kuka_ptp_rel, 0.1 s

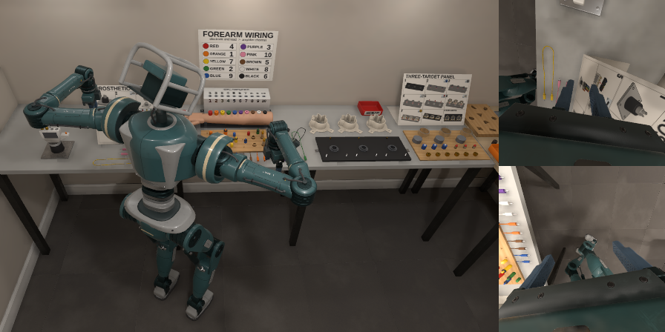R joints 103 91 -96 136 -86 95 -90, 290 -343 1023, 0 0 -100, -71 -70 0, 110. L joints 90 122 -86 116 -89 93 -65, 198 555 1016, 0 1 -100, 85 52 0, 30. Torso joints 429. Base. Camera -767 -700 2120, 65 28 -71, 46 -89 6

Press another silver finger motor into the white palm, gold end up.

R: PTP_REL {A1 -0.06, A2 0.06, A3 -0.05, A4 0.01, A5 -0.09, A6 -0.09, A7 -0.06}
L: PTP_REL {A1 -0.26, A2 -2.49, A3 0.19, A4 1.50, A5 0.18, A6 -0.15, A7 4.00}
